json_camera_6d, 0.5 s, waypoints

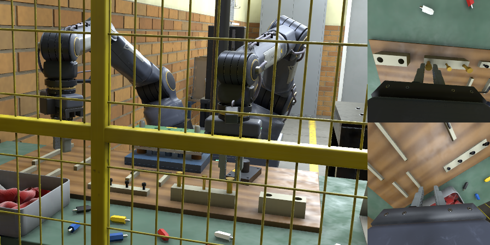R -278 52 1056, -3 98 20, 71 16 -68, 26. L 97 111 967, -4 98 20, -96 -9 25, 20. Base. Camera 376, 4 -98 -20
{"right": {"position": [-0.278, 0.052, 1.056], "rotation": [0.702, -0.119, 0.702, 0.711, 0.164, -0.684], "gripper": 0.026}, "left": {"position": [0.097, 0.111, 0.967], "rotation": [-0.259, 0.180, -0.949, -0.965, -0.092, 0.246], "gripper": 0.020}, "base": [0.000, 0.000, 0.000]}

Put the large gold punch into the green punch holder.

{"right": {"position": [-0.278, 0.052, 1.056], "rotation": [0.702, -0.119, 0.702, 0.711, 0.164, -0.684], "gripper": 0.026}, "left": {"position": [0.097, 0.099, 0.964], "rotation": [-0.258, 0.179, -0.949, -0.965, -0.089, 0.245], "gripper": 0.000}, "base": [0.000, 0.000, 0.000]}
